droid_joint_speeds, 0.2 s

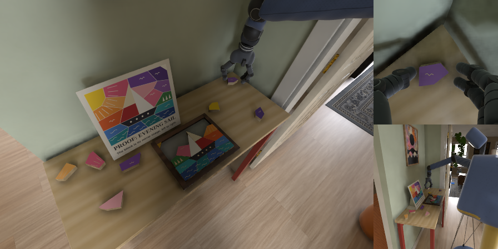R joints 105 39 -126 81 -62 9 -119, 919 -398 30, 12 -4 -99, -31 -95 0, 71, tips 0 -48 176, 15 46 178, -15 46 178. Torso joints 682. Base. Camera 249 84 629, 57 -21 -80, -26 -96 7

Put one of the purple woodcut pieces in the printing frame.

[-0.02, 0.00, 0.00, 0.00, 0.01, -0.01, 0.00, 0.53, 0.000, 0.000, 0.000, 0.000, 0.000, 0.000, 0.000, 0.000, 0.000, 0.000, 0.000, 0.000, 0.00]
